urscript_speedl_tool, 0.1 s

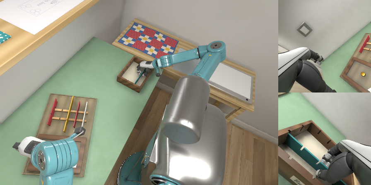R 200 921 799, -6 100 3, -89 -6 45, 14, tips 15 33 124, 21 61 125, 4 62 125. L -190 623 154, 0 100 0, 94 0 -34, 96, tips 15 12 123, 21 -106 124, 4 -106 125. Base. Camera 1779, 16 81 56, 98 -19 0

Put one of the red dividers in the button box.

speedl(in_tool([0.000, 0.006, -0.086, 0.00, 0.00, 0.00]), a=5) # right
rq_move(217) # right
set_thumb([0.000, 0.000, 0.000]) # right
set_index([0.000, 0.000, 0.000]) # right
set_middle([0.000, 0.000, 0.000]) # right
speedl(in_tool([0.000, 0.000, 0.000, 0.00, 0.00, 0.00]), a=5) # left
rq_move(0) # left
set_thumb([0.000, 0.000, 0.000]) # left
set_index([0.000, 0.000, 0.000]) # left
set_middle([0.000, 0.000, 0.000]) # left
set_base([0.000, 0.000, 0.00])
